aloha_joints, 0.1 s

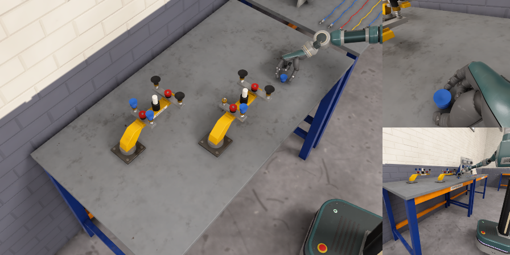R joints 64 67 -83 80 136 -33 -16, 588 -265 883, -6 66 -75, 99 13 4, 26, tips 15 19 124, 15 75 126, 6 45 69, -10 42 60, -22 41 54. Torso joints 690. Base. Camera 373 950 2155, 29 -50 -82, -88 -48 -2
[1.114, 1.164, -1.457, 1.403, 2.378, -0.584, -0.274, 0.27, 0.015, 0.019, 0.124, 0.015, 0.075, 0.126, 0.006, 0.045, 0.069, -0.010, 0.042, 0.060, -0.022, 0.041, 0.054, 0.690, 0.000, 0.000, 0.000]

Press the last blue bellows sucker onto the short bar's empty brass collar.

[1.118, 1.165, -1.457, 1.404, 2.376, -0.586, -0.270, 0.29, 0.016, 0.018, 0.124, 0.015, 0.076, 0.126, 0.006, 0.044, 0.073, -0.010, 0.042, 0.062, -0.021, 0.039, 0.057, 0.690, 0.000, 0.000, 0.000]
